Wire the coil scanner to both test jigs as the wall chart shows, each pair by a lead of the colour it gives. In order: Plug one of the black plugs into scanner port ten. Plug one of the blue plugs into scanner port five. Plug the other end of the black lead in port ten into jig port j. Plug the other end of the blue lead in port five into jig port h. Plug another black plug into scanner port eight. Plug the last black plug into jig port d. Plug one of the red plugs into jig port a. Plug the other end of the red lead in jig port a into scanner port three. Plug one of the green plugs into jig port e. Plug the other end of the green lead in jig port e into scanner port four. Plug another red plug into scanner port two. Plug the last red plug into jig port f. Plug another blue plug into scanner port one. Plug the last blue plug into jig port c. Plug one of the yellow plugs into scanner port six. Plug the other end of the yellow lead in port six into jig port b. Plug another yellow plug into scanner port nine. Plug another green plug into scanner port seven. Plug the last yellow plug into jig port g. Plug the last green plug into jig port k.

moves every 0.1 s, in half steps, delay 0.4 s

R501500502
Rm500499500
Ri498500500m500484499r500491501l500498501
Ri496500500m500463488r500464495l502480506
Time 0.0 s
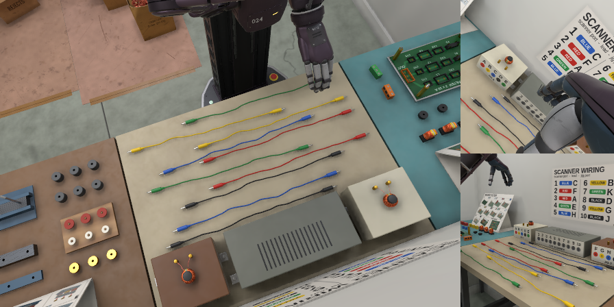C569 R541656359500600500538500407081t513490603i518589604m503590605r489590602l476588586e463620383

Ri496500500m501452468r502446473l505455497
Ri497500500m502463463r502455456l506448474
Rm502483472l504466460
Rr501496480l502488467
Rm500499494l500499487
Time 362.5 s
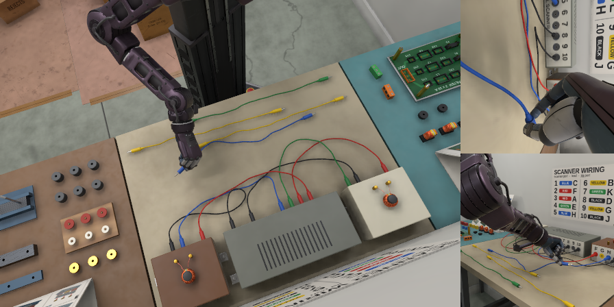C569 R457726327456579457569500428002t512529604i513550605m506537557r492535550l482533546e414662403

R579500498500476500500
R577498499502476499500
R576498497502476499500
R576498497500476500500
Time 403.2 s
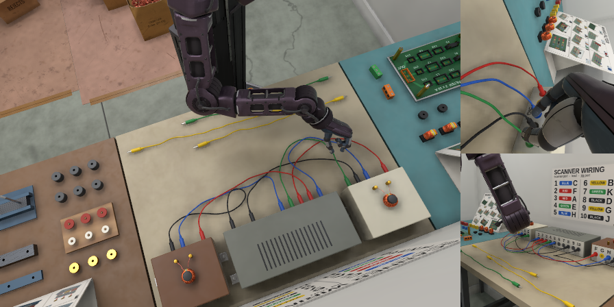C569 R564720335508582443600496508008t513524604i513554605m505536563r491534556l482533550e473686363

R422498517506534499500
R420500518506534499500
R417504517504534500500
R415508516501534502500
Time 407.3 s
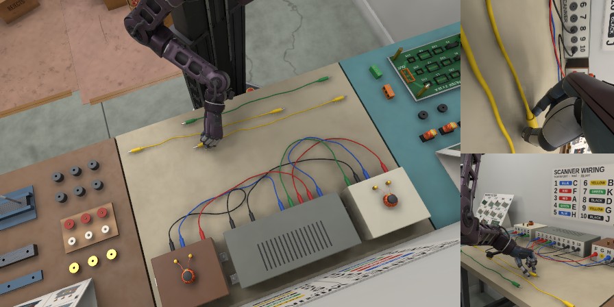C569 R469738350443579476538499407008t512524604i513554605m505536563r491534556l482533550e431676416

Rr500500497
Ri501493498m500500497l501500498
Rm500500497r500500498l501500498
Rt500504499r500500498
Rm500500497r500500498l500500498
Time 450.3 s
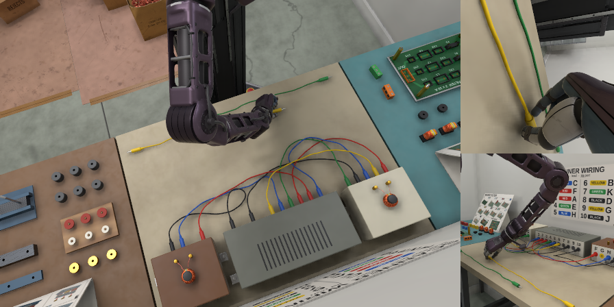C569 R523738377559579516475499597007t513525604i513554605m505537562r492534556l482533550e472650325

Rt501508498
Rm500500497l501500498
Rt500501500i500499500m500500497r500500498l500500498
Rr500500498
R501502502l500501499
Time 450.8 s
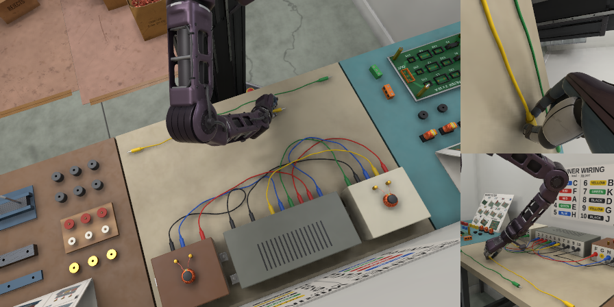C569 R523738377559579516475500597002t513529603i514551604m505537560r492534554l482533549e472650325

Rr500501499
hold
Rt501503500i500498500
R501500502t501504499i501497499r499501499l500500499
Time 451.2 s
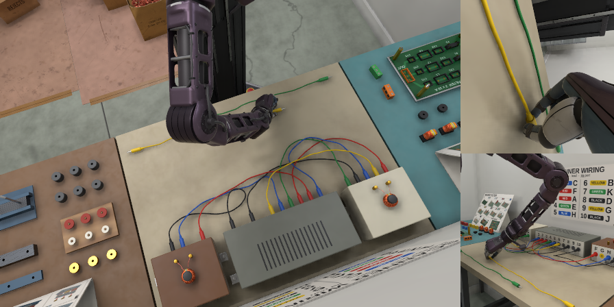C569 R523738377559579516475499597002t513529604i513550604m506537557r492534552l482533547e472650325

Rt501505499i501496499m500500499r499501498
R501502502t501506498m500501498l500500498
Rt500504499l500501499
Rt501505499r500500499l500501499
Rt501506498i501494498m500500498r500500498l500501499
Rr500501498
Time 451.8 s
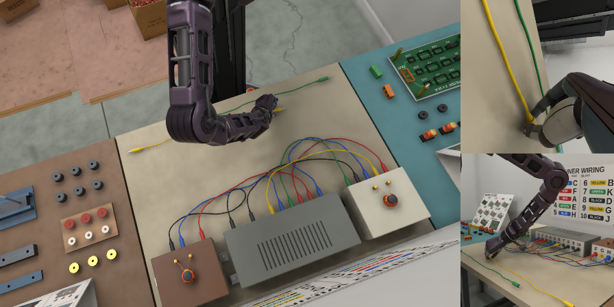C569 R523738377559579516475499597002t513529604i514550604m506537557r491535550l482534546e472650325

hold
Rl500500499
R501498502
R501494502
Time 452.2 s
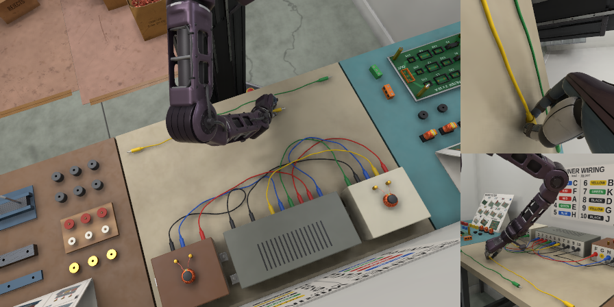C569 R523738377559579516475499597002t513530604i513550604m506538555r491535549l482535544e472650325

R500486500t501505499i500495499
R499476498500506500500t501502500i500498500m500500501r500499501l501500501
R499466494500512500500m500500502r500499502l501499502
R495460489500522500500m500500503
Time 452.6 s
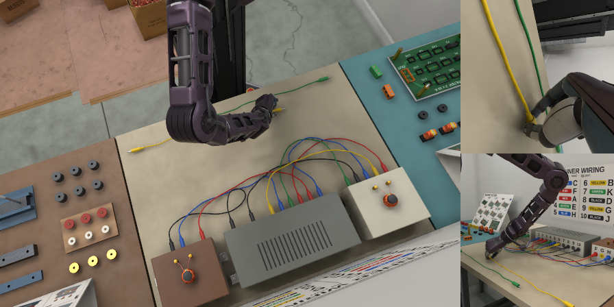C569 R523738377559579516475499597001t513530603i514550604m506537553r491536547l481535543e472650325

R491458482500528500500t500503499i500496499r500499502l500499502
R485464474500532500500
R484472466500532500500
R480484457500532500500
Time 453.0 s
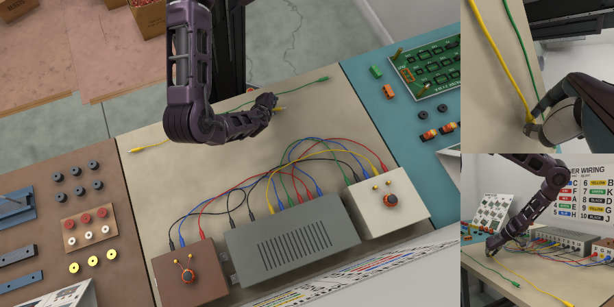C569 R522734376560579514478499598002t513529604i513551605m506537554r491535548l482535544e470647324

R475492452500530500500
R473498448500528500500
R473498448500526500500
R473498447500528500500
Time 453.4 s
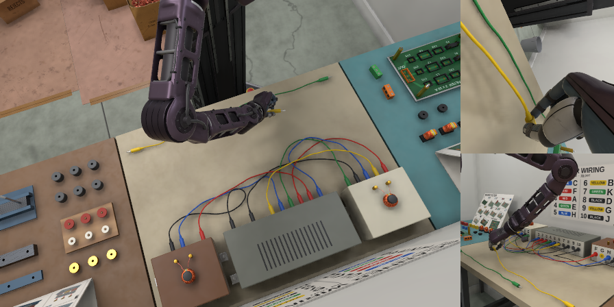C569 R520727371561579502498500600002t513529604i513550605m506537556r491535550l482534545e460641323

R473498447500528500500
R472498445500528500500
R474498446499528498500
R474498446497528499500
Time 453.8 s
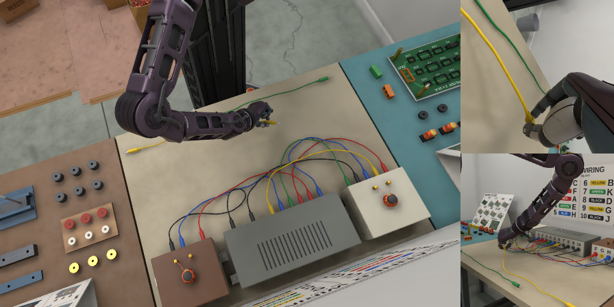C569 R515726361560579490517499599002t513529604i513550605m506537556r491535550l482534546e448640326

R474498444498528501500
R474498444498528501500
R474498444500528500500
R474498446500528500500
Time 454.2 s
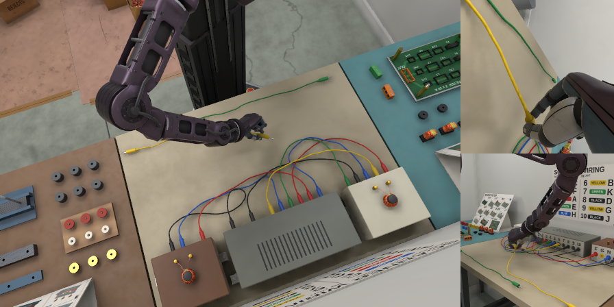C569 R510726350557579480535499594002t513529604i513550605m506537556r491535550l482534546e439638330

R474498446500528500500
R475498448500528500500
R474498446498528501500
R476498445498528501500
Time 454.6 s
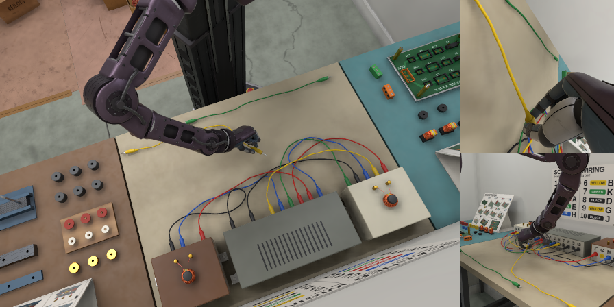C569 R505726338552579469552500586002t513529604i513550605m506537556r491535550l482534546e433636333

R476498445498530501500
R474498446500530500500
R474500446500528500500
R476500445499528498500
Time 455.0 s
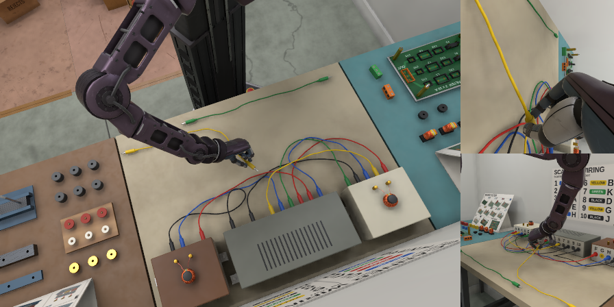C569 R499725328546579460567499575002t513529604i513550605m506537556r491535550l482534546e429635335

R479502446498528501500
R485508445498530501500
R495516447500530500500
R501520451500530500500t499503499m500499501
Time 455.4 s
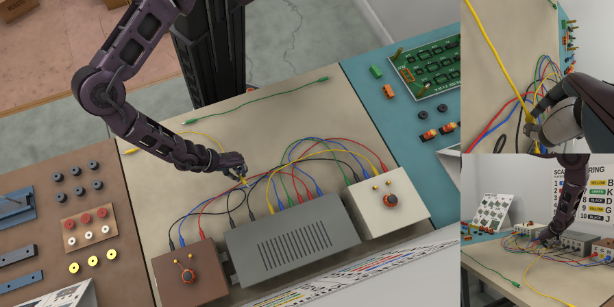C569 R494725316537580452580499560002t513529604i513550605m506537556r491535550l482534546e428634336

R506520457500526500500
R508516465498518501500t499504499i501495498
R511512471t500505499i501494498m500500499r500501499l501501499
R509506476t500503499i500497499
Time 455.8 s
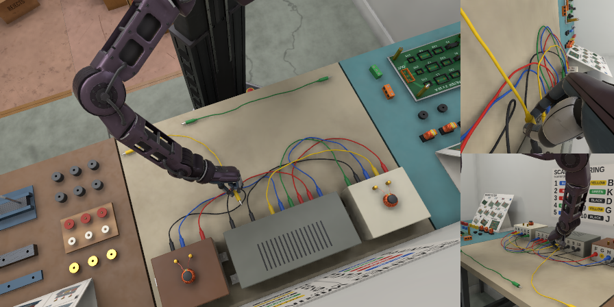C569 R491727306527579446590499544002t513529604i513550605m506537556r491535550l482534546e428636337

R509502482l501500500
R505500491500502500500t501503499r500500501
Rm500500501
hold
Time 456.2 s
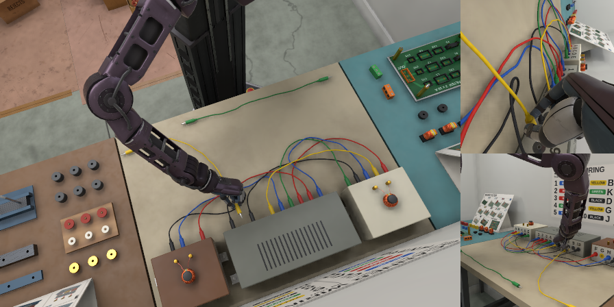C569 R492730298520579442595500532001t512529604i513549604m506536557r491535550l482534545e430641337

hold
hold
R504498498500502500500
R505498496500506500500
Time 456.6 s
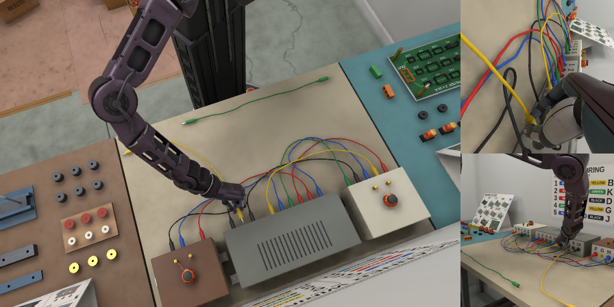C569 R493731295519579442595499531001t512529604i513550605m506537556r492535550l483534545e432642336

R506498495
R505500497
R505498496
R503498496
R503498496
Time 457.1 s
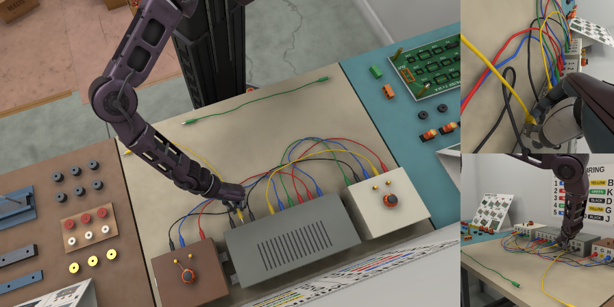C569 R493731295519579442595499530001t512529604i513550605m506537557r492535550l483534545e432642336

R503498496
R505500496
R503500496
R503500496
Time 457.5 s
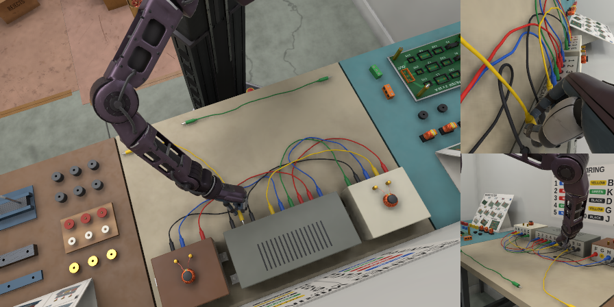C569 R494731294518579442596499529001t512529604i513550605m506537557r492535550l483534545e432643336

R502498495
R502498495
R503498496
hold
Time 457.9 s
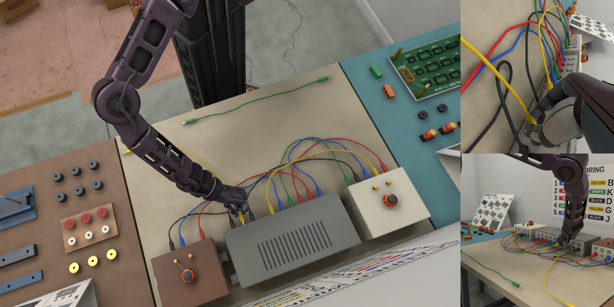C569 R494731293518579442596499529001t512529604i513550605m506537557r492535550l483534545e433643336

hold
R502500499t500504499i501496499
Rt500505499i501495499m500500499r500500499
Rt500504499i501496499
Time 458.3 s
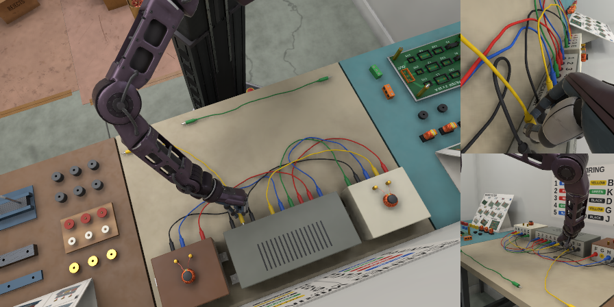C569 R494731292518579442596499529001t513529604i513550605m506537557r492535550l483534545e434643335

Rt500502500i500498500
Rt500499500i499500500m500500501r500500501
R501500502i500501500m500500501
R500500504500498500500
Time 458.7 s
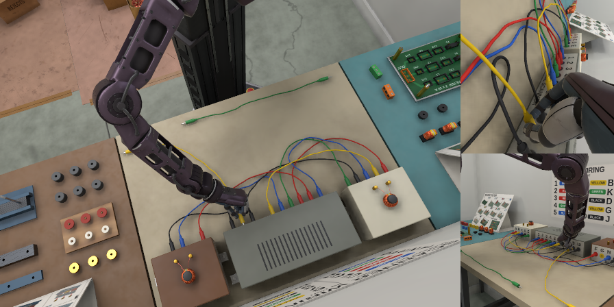C569 R494731291518579442596499529001t513529604i514549605m506537557r492535550l483534545e434643335

R498502510
R498502510
R497504512498498501500
R498502510
